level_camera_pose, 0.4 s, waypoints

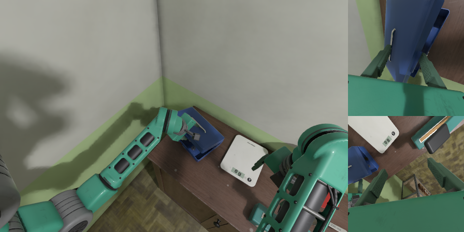R 287 532 130, 0 100 0, 46 0 -89, 104. L 77 677 395, 43 85 32, -67 53 -51, 70. Base. Camera 812, 0 81 58, 100 0 0
R572633282500600500546500411104 L519669349543585532433553449070 B500500500

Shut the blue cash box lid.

L518674348541586531432551448070
